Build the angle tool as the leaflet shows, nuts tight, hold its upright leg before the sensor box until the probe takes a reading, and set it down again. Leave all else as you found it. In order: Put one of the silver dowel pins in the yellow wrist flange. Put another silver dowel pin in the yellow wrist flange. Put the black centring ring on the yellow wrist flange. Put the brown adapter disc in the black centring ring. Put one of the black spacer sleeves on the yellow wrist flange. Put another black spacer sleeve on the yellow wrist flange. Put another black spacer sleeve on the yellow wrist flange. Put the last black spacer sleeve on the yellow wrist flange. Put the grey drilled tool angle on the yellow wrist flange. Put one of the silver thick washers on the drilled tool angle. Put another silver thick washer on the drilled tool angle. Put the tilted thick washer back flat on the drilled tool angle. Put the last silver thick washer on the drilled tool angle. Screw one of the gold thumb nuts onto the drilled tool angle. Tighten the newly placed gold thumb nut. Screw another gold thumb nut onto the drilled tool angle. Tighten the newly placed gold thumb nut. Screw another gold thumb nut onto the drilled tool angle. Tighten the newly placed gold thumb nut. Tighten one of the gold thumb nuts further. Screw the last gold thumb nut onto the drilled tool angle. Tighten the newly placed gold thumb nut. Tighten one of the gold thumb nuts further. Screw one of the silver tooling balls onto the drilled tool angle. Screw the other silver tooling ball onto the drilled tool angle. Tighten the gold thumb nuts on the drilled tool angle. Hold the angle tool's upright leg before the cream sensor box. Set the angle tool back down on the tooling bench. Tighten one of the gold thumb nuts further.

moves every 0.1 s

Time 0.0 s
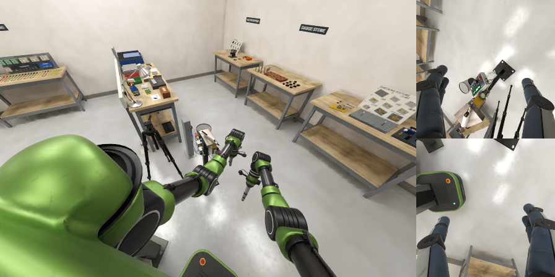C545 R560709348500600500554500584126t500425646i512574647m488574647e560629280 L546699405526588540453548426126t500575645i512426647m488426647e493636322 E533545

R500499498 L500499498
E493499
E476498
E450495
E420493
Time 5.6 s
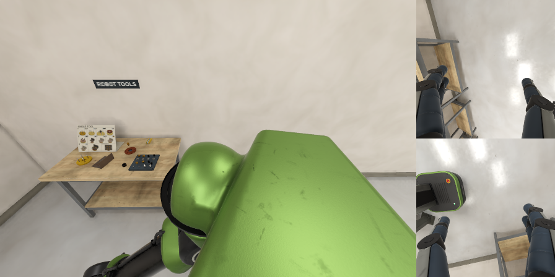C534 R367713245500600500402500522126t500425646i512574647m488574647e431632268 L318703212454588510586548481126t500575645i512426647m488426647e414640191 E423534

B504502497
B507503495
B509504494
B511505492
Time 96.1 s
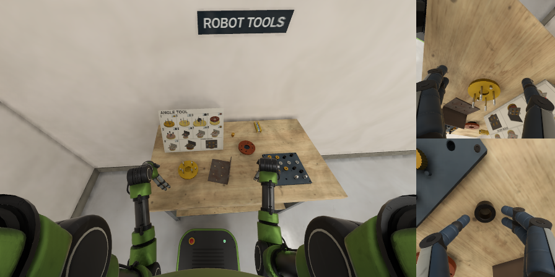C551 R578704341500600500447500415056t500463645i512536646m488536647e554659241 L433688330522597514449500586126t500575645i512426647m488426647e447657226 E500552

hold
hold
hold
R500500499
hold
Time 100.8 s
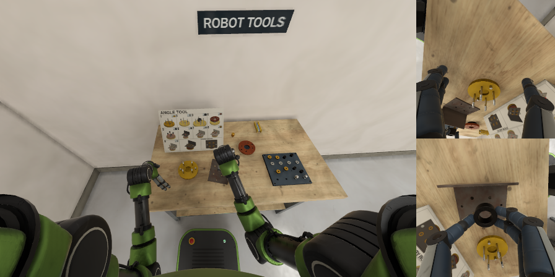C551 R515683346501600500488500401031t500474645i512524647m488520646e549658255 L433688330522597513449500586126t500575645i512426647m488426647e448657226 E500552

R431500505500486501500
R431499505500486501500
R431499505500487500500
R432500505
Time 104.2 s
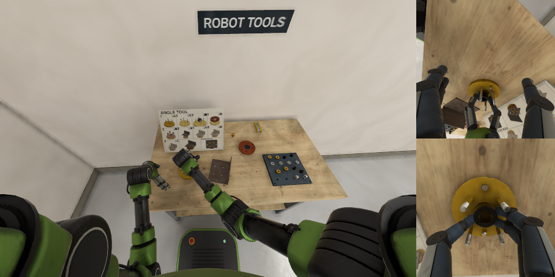C551 R466702350501600497517497402031t500475645i512524647m488520646e528650272 L433688329522597513449500586126t500575645i512426647m488426647e448657226 E500552

hold
hold
hold
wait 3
R499499500t500510498i500488497m500491497
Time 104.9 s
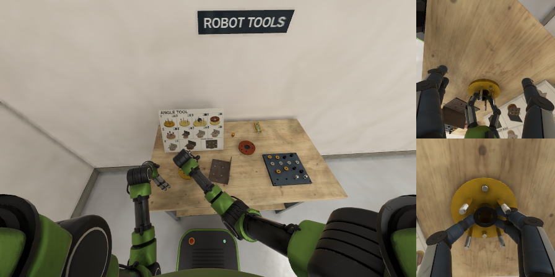C551 R466703350501600497517497402031t500475645i512524647m488520646e528650271 L433688329522597513449500586126t500575645i512426647m488426647e448657226 E500552

hold
R499500500
hold
R500500500
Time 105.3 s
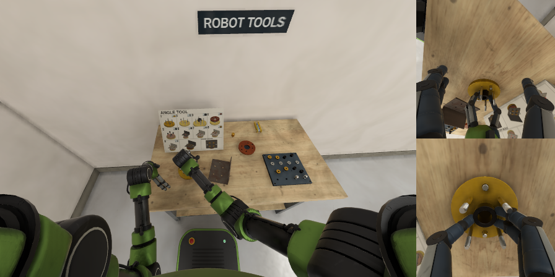C551 R466703350501600497517497402031t500474645i512523647m488519646e527650272 L433688329522597513449500586126t500575645i512426647m488426647e448657226 E500552

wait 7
R500499498
R500500498
R500501498
hold
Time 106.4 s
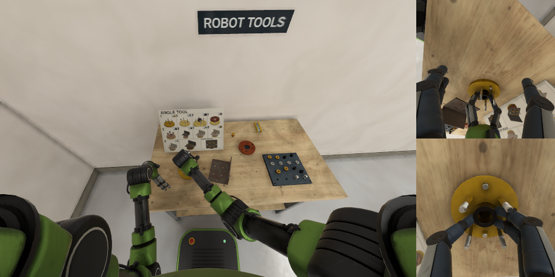C551 R465703350501600497517497402031t500474645i512523647m488519646e527650272 L433688329522597513449500586126t500575645i512426647m488426647e448657226 E500552

R501501499
R501501499
R501502499
hold
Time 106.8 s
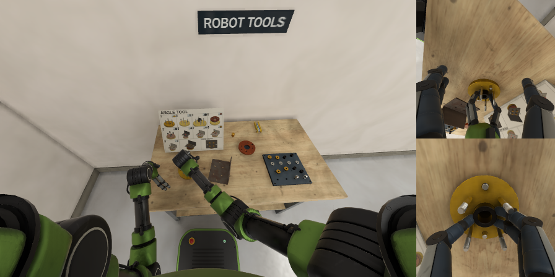C551 R465704350501600497517497402031t500474645i512523647m488519646e527650272 L433688329522597513449500586126t500575645i512426647m488426647e448657226 E500552

hold
hold
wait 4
Rt500506499i500494499m500496499
Rt500501500i500499500m500499500
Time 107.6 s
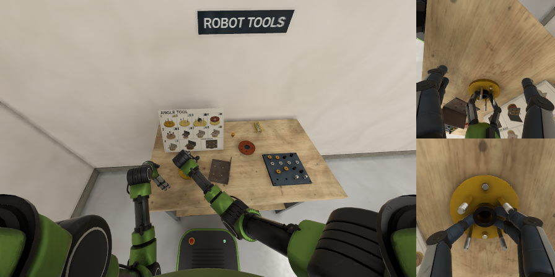C551 R465704350501600498517497402031t500474645i512524647m488520646e527650272 L433688330522597514449500586126t500575645i512426647m488426647e448657226 E500552

Rt500498500i500501500m500501500
Rt500497500i500502500m500502500
Rt500496500i500503500m500504500
Rt500493500i500505499m500509500
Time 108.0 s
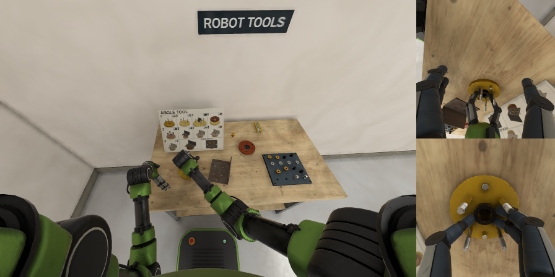C551 R465704350501600498517497402036t500472645i512526647m488522646e527650272 L433688330522597514449500586126t500575645i512426647m488426647e448657226 E500552

Rt500493500
Rt500493501m500506500
hold
hold
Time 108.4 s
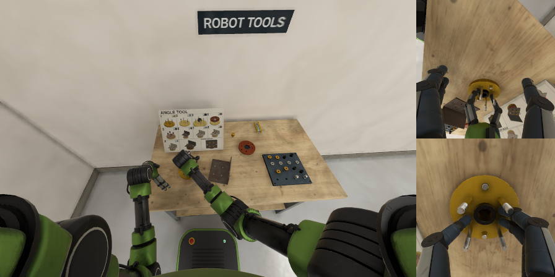C551 R465704350501600498517497402048t500465645i512531646m488531647e527650272 L433688330522597514449500586126t500575645i512426647m488426647e448657226 E500552

Rt500497500
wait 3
Rt500499500
R501501499
hold
Rt500500501
hold
Rt500500501
R501501498
Rt500501500
hold
hold
R501495498
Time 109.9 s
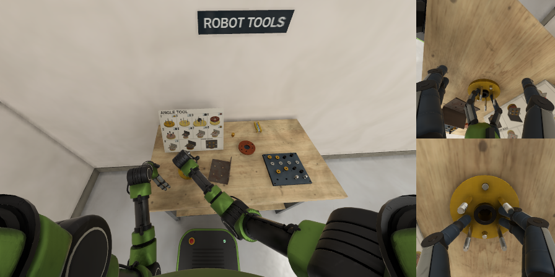C551 R465704350501600498517498402049t500465646i512531646m488531647e527650272 L433688330522597513449500586126t500575645i512426647m488426647e448657226 E500552

R501487499t500502500
R501475499
R502464500t500502500
R506459500
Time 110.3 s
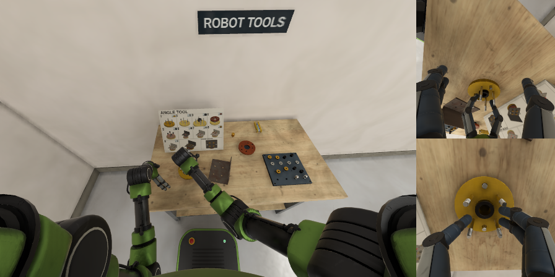C551 R466697350501600497517497402046t500467646i512531646m488531647e527650272 L433688329522597513449500586126t500575645i512426647m488426647e448657226 E500552

R513458502
R529464505500502500500
R544471508500504500500
R556482514500507500500
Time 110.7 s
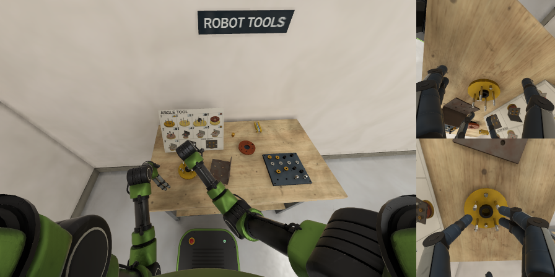C551 R472686352501600498516498401046t500467646i512531646m488531647e530651272 L433688330522597513449500586126t500575645i512426647m488426647e448657226 E500552

R559490517500509500500
R545496514500508500500
hold
R510500502
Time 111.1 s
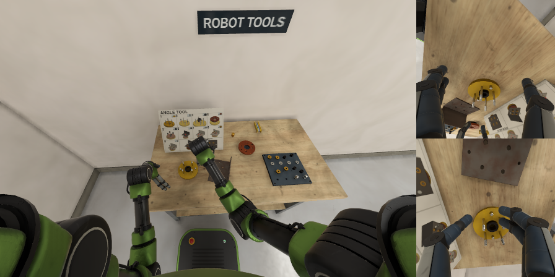C551 R487684356500600497507497400046t500468646i512531646m488531647e535652272 L433688329522597513449500586126t500575645i512426647m488426647e447657226 E500552

hold
hold
hold
R519500508501504500500t500492500i500509501m500509500
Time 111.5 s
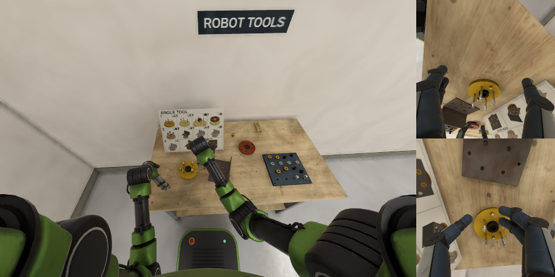C551 R488684357500600497507497400046t500467646i512531646m488531647e535652272 L433688329522597514449500586126t500575645i512426647m488426647e448657226 E500552

R537501516501508500500t500484500i500517501m500517500
R554502522501512500500t500477500i500524500m500524500
R559502523501513500500t500474500i500526500m500526500
R562502522501514500500t500474499i500527499m500525500
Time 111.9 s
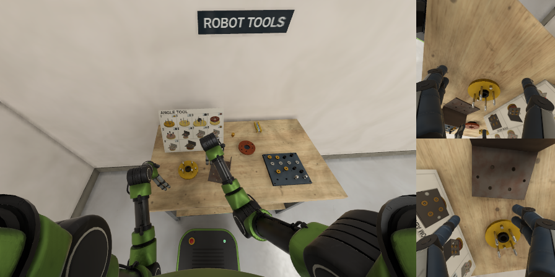C551 R503685363500600498495498400101t500440646i512559648m488559647e539653272 L433688329522597513449500586126t500575645i512426647m488426647e448657226 E500552

R562501521501514500500t500480499i500516500m500520499
R564502522501514499500t500489499i500511499
R564502523501514499500
R564503524501513499500
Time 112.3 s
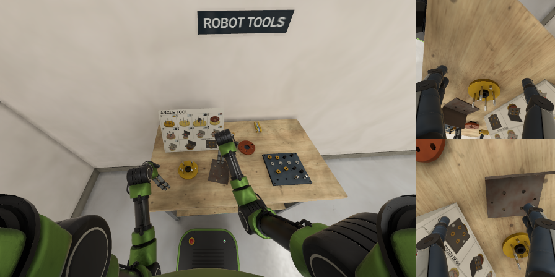C551 R520686370500600499482499402126t500425645i512574647m488574646e544653274 L433688329522597514449500586126t500575645i512426647m488426647e448657226 E500552

R564502523501513500500
R564502523501513500500
R564502523501512500500
R563502524
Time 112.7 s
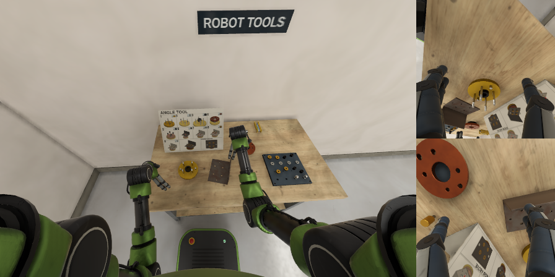C551 R543687379499600500467499406126t500425645i512574647m488574646e548652278 L433688329522597514449500586126t500575645i512426647m488426647e448657226 E500552

R561504524500505499500
R556507524
R550512524
R542516523
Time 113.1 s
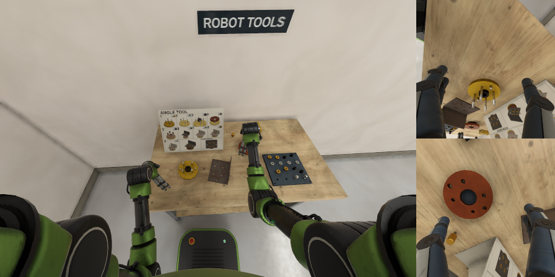C551 R558689386500600499464499407126t500425645i512574647m488574646e553649285 L433688329522597514449500586126t500575645i512426647m488426647e447657226 E500552

R534520520
R522522514
R512523508
R505520503
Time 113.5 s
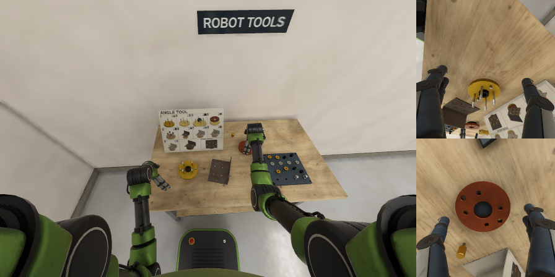C551 R567697391500600499464499407126t500425645i512574647m488574646e556647289 L433688329522597513449500586126t500575645i512426647m488426647e447657225 E500552

R502515500
R501509499
R500504499
hold
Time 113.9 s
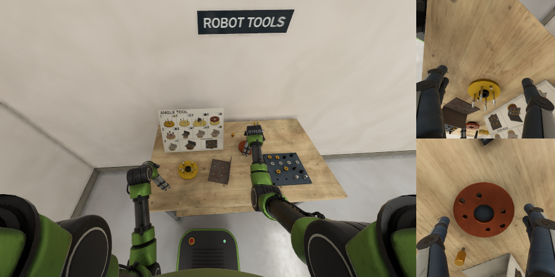C551 R567700392500600500464500407126t500425645i512574647m488574646e556647289 L433688329522597514449500586126t500575645i512426647m488426647e447657225 E500552

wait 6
R499499499
hold
hold
R499500500
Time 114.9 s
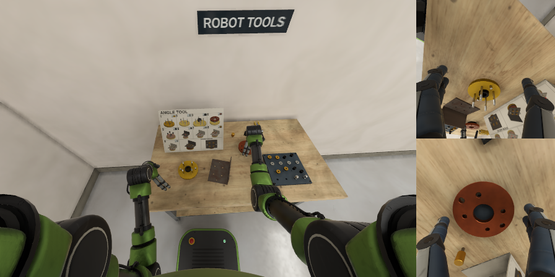C551 R567700392500600500464500407126t500425645i512574647m488574646e556647289 L433688329522597513449500586126t500575645i512426647m488426647e447657225 E500552

R500502501
R500505501
R501508501
R501510502
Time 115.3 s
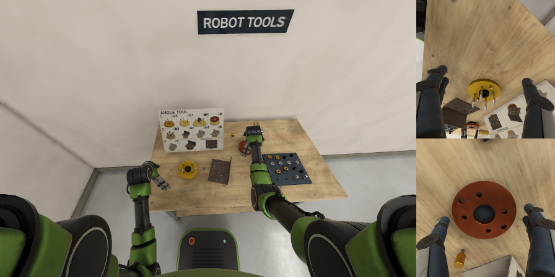C551 R567701392500600499464499407126t500425645i512574647m488574646e556647289 L433688329522597513449500586126t500575645i512426647m488426647e447657225 E500552

R501510503
R501508501
R500506500
R500503499
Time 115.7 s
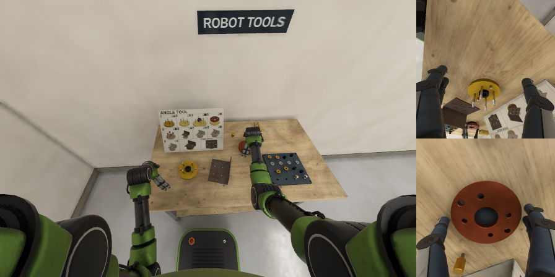C551 R567705393500600499464500407126t500425645i512574647m488574646e556646290 L433688329522597513449500586126t500575645i512426647m488426647e447657225 E500552

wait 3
Rt500505500i500495500m500494500
hold
Rt500505500i500495500m500495500
Rt500505500i500496500m500495500
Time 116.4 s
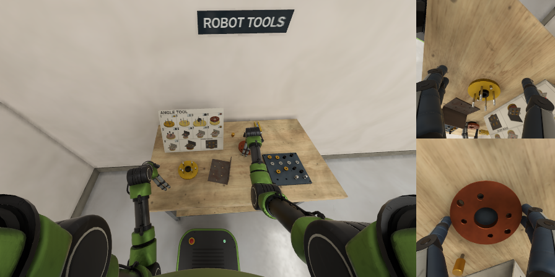C551 R567705393500600500464500407122t500429646i512569647m488569647e556646290 L433688329522597513449500586126t500575645i512426647m488426647e447657225 E500552

Rt500505500i500496500m500495500
Rt500505500i500496500m500495500
Rt500506501i500496501m500495501
Rt500522503i500484503m500483503
Rt500538502i500471503m500470503
Rt500542501i500467503m500466503
Rt500543499i500465502m500464502
hold
Rm500463501
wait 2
R500498499
R500496499
R500493499
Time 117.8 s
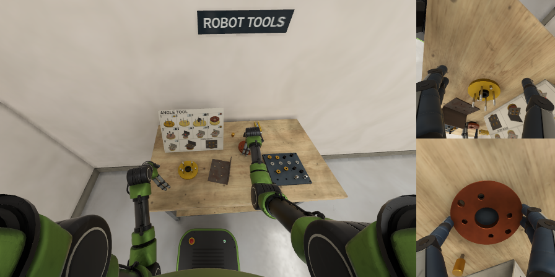C551 R567705393500600499464499407111t500437645i512566647m488565646e556646290 L433688329522597513449500586126t500575645i512426647m488426647e447657225 E500552

R501489499
R500486499
R499484499
R499482500
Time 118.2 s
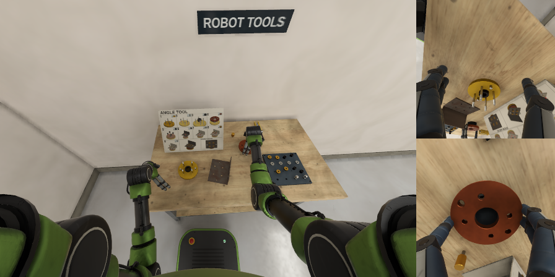C551 R567702393500600500464500407111t500437645i512566647m488565646e556646290 L433688329522597513449500586126t500575645i512426647m488426647e447657225 E500552

R499483500
R500487500
hold
R500495499
